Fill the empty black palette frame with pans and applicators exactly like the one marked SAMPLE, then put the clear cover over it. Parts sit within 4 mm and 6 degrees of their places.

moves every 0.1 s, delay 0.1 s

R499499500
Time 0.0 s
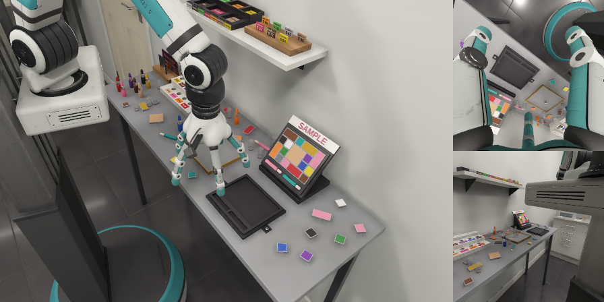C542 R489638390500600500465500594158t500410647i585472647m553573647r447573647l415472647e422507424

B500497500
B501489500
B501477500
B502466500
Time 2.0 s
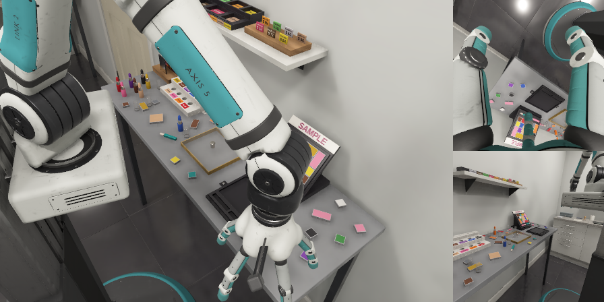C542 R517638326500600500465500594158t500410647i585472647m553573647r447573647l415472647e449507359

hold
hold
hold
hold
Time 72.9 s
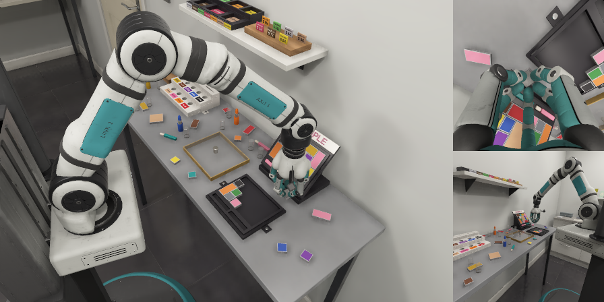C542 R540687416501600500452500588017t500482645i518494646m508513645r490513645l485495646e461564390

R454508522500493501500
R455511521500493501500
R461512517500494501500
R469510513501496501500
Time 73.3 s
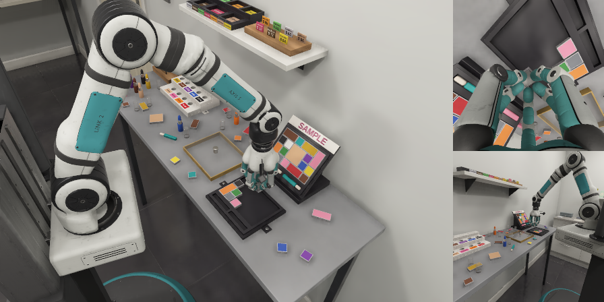C542 R520692425500600499443501582017t500482645i518494646m508513645r490513645l485495646e452561392

R479507508501497500500
R487503504500498500500
R494500501
hold
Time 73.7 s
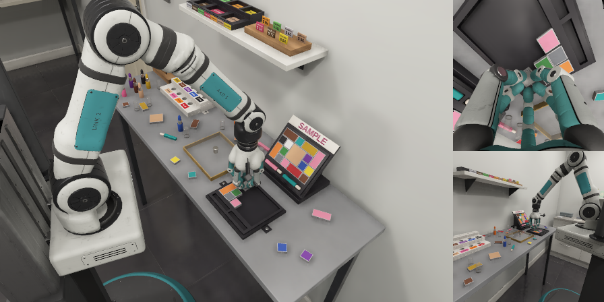C542 R514694428500600500441501581017t500482645i518494646m508513645r490513645l485495646e450560393

hold
R500503499501500499500t500502500i493502497m499497499r502497498l506502497
R500507499501500498500t500501500i494502497
R500508499m500498499r502498499l505501497
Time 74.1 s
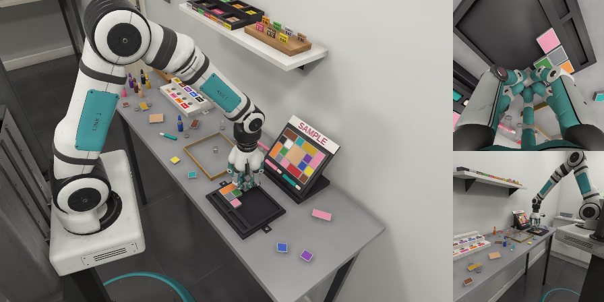C542 R514696428502600500441501581017t500482645i518494647m508512645r490513645l485496646e451560394

R499506499500500499500
R497504499l504501498
R496502499i495502497r501499499
R497501499t500498501i497500498m502502501r499501500l501500499
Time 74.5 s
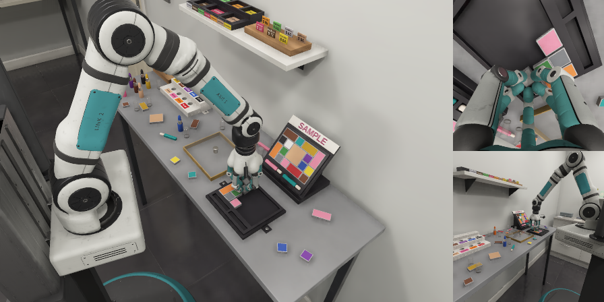C542 R514698428502600500441501581015t500483645i518495646m508511644r491513645l485496646e451561394

Rt500495501i502499499m504506502r497504501l496498500
Rt500494501i505498500m506508502r496506501l493497500
Rt500495501i506498501m505507502l493497501
hold
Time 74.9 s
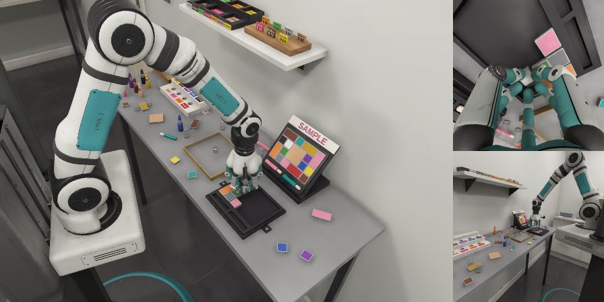C542 R513699428502600500441501581028t500477646i521493646m513518646r487517646l479494646e451561394

Ri502499501r499502501
hold
hold
R499493498
R498486498
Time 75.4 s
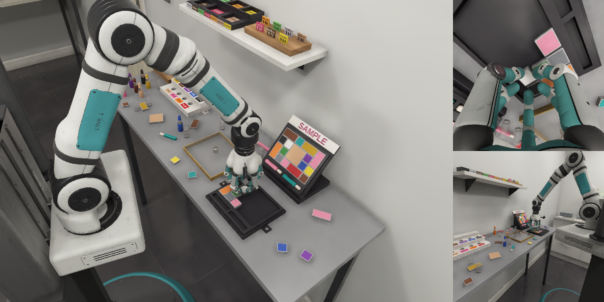C542 R513698428502600500441501581032t500476646i523493647m514519646r486519647l477493647e451560394

R494477496
R489470492
R484464487500500501500
R480463483500500502500
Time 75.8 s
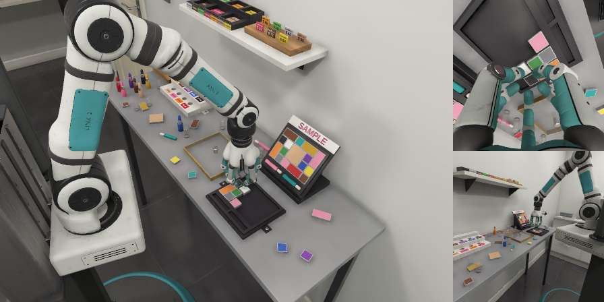C542 R509685425502600500441501581032t500476646i523493647m514519646r486519647l477493647e440555388

R480467484500500502500
R483473487
R489481492
R494489495
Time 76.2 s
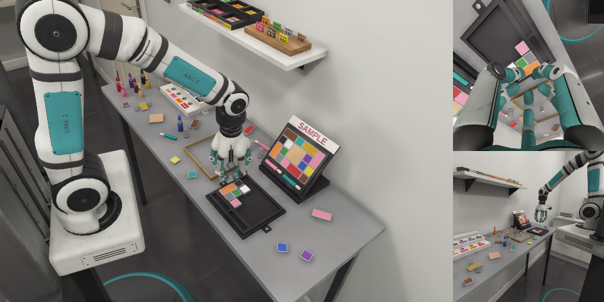C542 R502673419501600500441500581032t500476646i523493647m514520646r486519647l477493647e427552381

R498495497
hold
hold
hold
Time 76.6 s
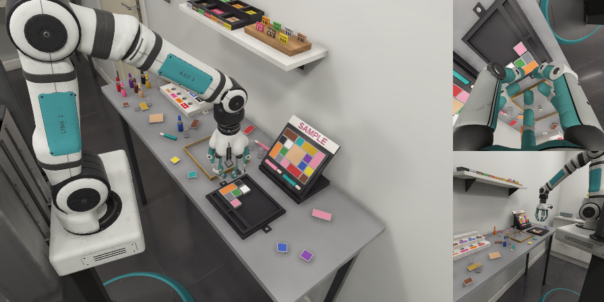C542 R501672419500600500441500580032t500476646i523493647m514520646r486519647l477493647e426552380

B496501500
B483503500
B468505500
B459506500
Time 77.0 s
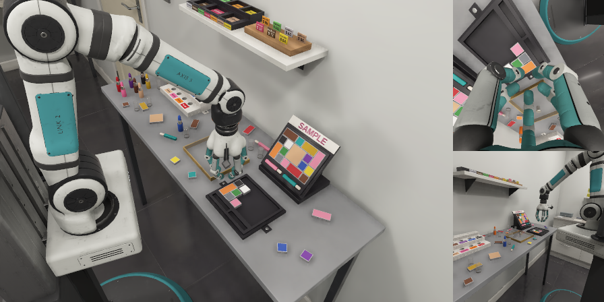C542 R495673418500600500441500581032t500476646i523493647m514520646r486519647l477493647e419552378

B460507499
R501500500 B470505499
B486502500
hold
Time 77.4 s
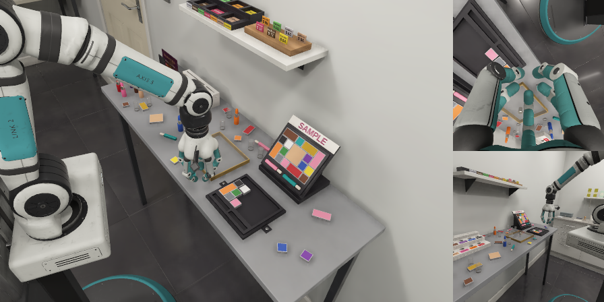C542 R480672415501600500441500581032t500476646i523493647m514520646r486519647l477493647e406552376

hold
hold
hold
hold
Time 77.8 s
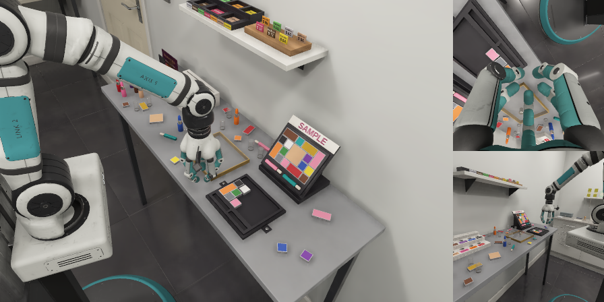C542 R482672415500600500441500581032t500476646i523493647m514520646r486519647l477493647e407552376

hold
hold
R502500503500504500500t500498500i501500500m501501500r499501500l499500500
R504502509500509501500t500495500i505499500m503504500r497504500l496498500
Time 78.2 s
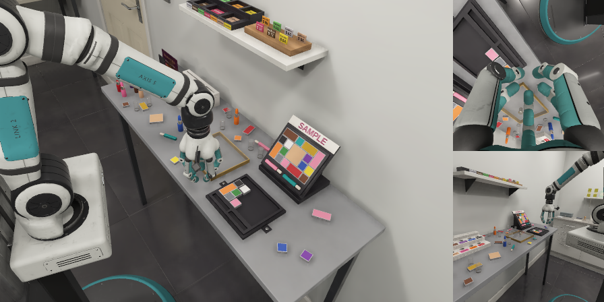C542 R482672416500600500443500582032t500476646i523493647m514520646r486520647l477493647e407552377

R506504516500516501500t500492500i508498500m505506500r495507500l492497500
R508506522500522500500t500490500i510497500m506508500r494509500l490497500
R510507529500527499500t500492500i508497500m505507500r495507500l492497500
R512508533501531500500
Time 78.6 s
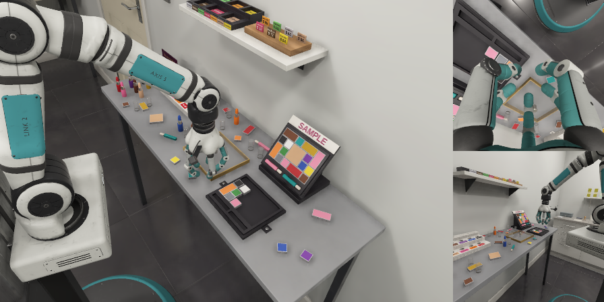C542 R485675426500600500471500596052t500466646i532490647m520527646r480528647l468490647e415554382

R513509536501533500500
R514509537501534500500
R515507538501534500500l499500500
R516507537502534500500
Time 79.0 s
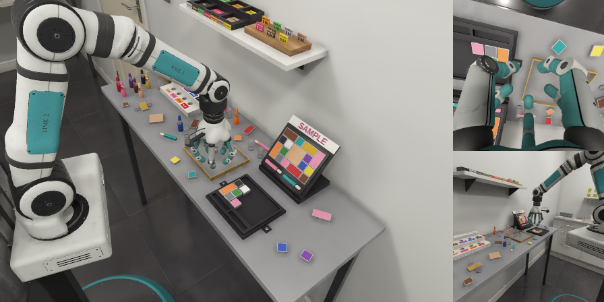C542 R492679443499600500523500597056t500464646i534489647m522529646r479529647l466489647e425558392

R515508536502533500500
R514509535501533500500
R512509535501534500500
R511507535502534500500
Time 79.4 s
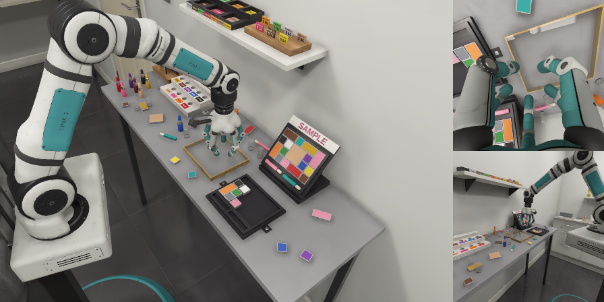C542 R498683460499600501568500574056t500464646i534489647m522529646r479529647l465489647e433565402

R512506535502533500500
R513507535502533500500
R514508536502534500500
R515507536502534500500
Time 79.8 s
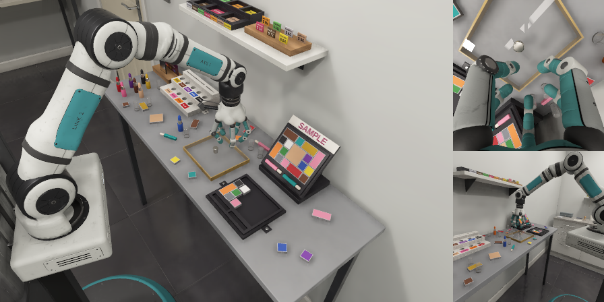C542 R504687476500600503595499530057t500464646i534489647m522529646r479529647l465489647e440574412

R516505536501533501500
R517504536501533501500
R520504538501533501500
R522504538501532501500
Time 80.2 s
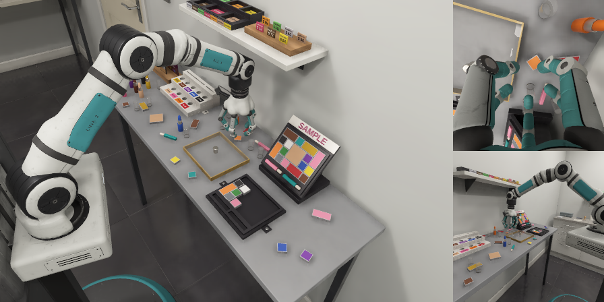C542 R512689493500600503598501480057t500464646i534489647m522529646r479529647l465489647e447588423

R521506533501527500500
R519506525501520500500
R514504516501513500500
R509502508501508500500
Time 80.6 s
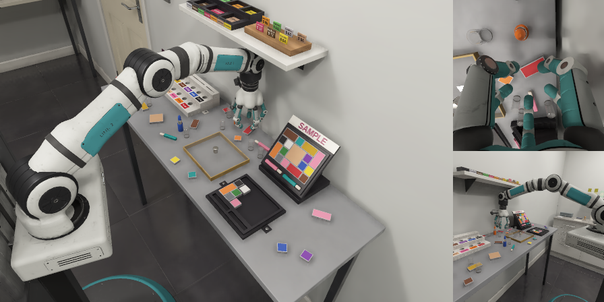C542 R520692505500600503586502450057t500464646i534489647m522529646r479529647l465489647e453604430

R504500502501504499500
hold
R499498499
hold
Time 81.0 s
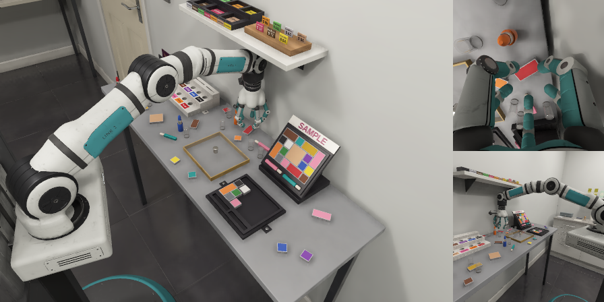C542 R521693506501600504584502446057t500464646i534489647m522529646r479529647l465489647e453606431

hold
hold
R500508498500501500500
R500516499500502500500
R500515499
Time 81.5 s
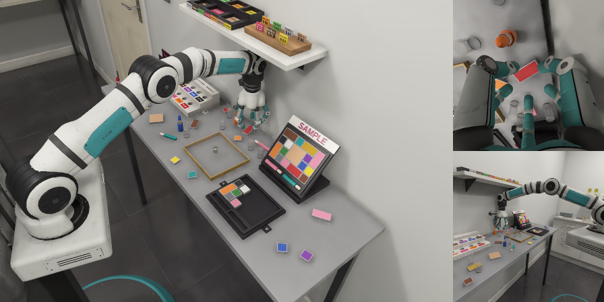C542 R522697506501600504584502445057t500464646i534489647m522529646r479529647l465489647e454608431

R499510499
R499507498
R499506498t500501500i498501500m499499500r501498500l502501500
R499505498t500505500i495502500m497497500r503495500l505502500
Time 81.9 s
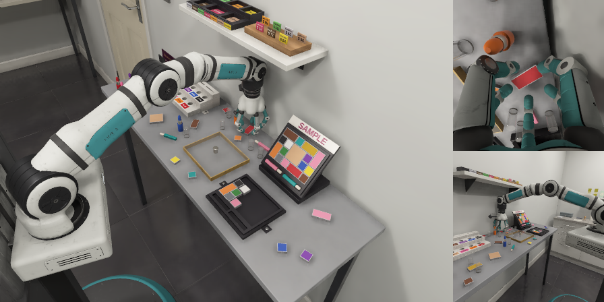C542 R522701506501600504584502445056t500464646i534489647m521529646r479529647l466489647e454609432

R499504498i495502500
Rt500505500i495502500m497496500r503495500l505502500
Rt500505500i494502500m497496500r503495500l500500499
Rt500505500m498496500r503496499l500500499
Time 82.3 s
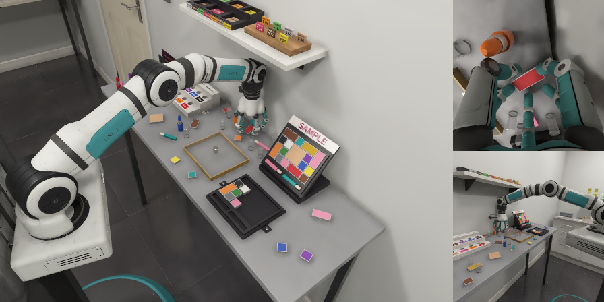C542 R521702506501600504584502445044t500470646i531491648m518525646r483524647l469490647e454610432

Rt500505500i498500499m497496500r504496500
Rt500505500m497496500r503496500
Rt500505500m497496500r503496500l500499500
Rt500505500m497496500r503495500
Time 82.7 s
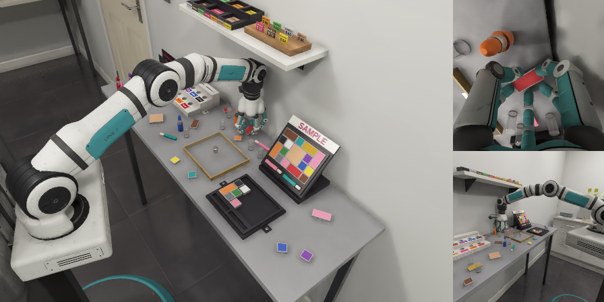C542 R522702506501600504584502445033t500476647i529491647m515521647r486519647l468490646e454610432

Rt500505500m497496500r503496500
Rt500505500m497496500r503496500
Rt500505500m497496500r503495500
Rt500499500m497496500r501499500
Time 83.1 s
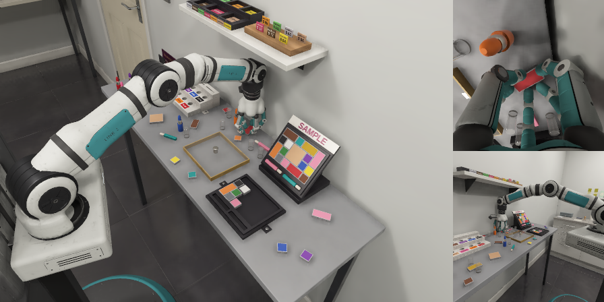C542 R522702506501600504584502445023t500481647i530491647m512516647r489515647l468490646e454610432

Rm497496500
Rm497495500r500500499
Rm496495499
R499500499t500502499i498501499m498497498r502497498l501501499
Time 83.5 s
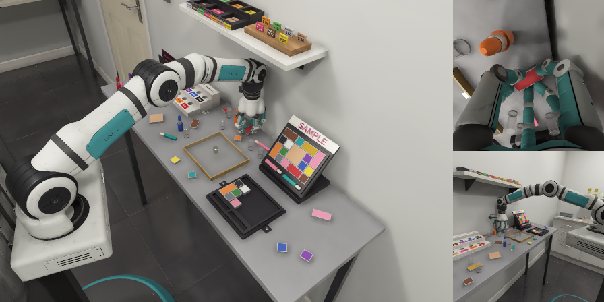C542 R522702506501600504584502445021t500479647i529491647m510513648r489515647l467489646e454610432

Rt500505497i493502497m496494495r505493496l506502498
Rt500506497i492503497m495493495r506492496l508503498
Rr504494497
hold
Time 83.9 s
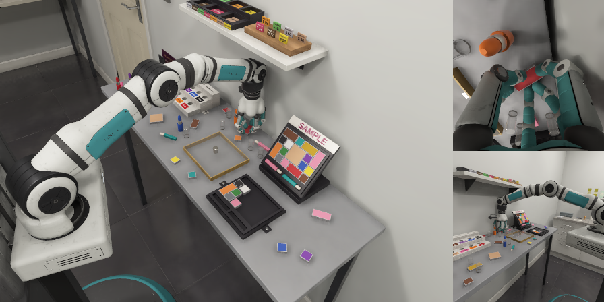C542 R522702506501600504584502445015t500482645i529491646m507512646r492512646l468489646e454610432

Ri492502497
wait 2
R498494497
R497487493501498500500
R492480484501495500500t500504499i493501498m499496498r502496498l506502498
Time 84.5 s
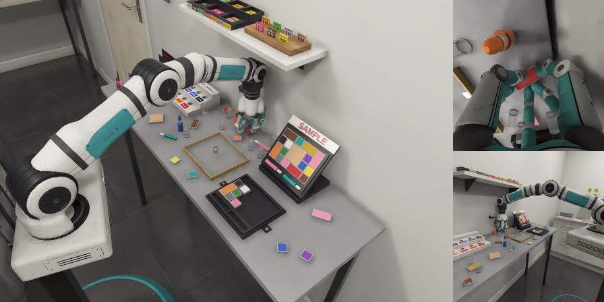C542 R521700505500600504584502446015t500481646i529491646m507512646r492512645l468490647e454607431

R487477474500492500500t500503499i495501498m499497498r501497498l505502498
R483479463500489499500i494501498
R482484456500486499500
R486486451499484500500
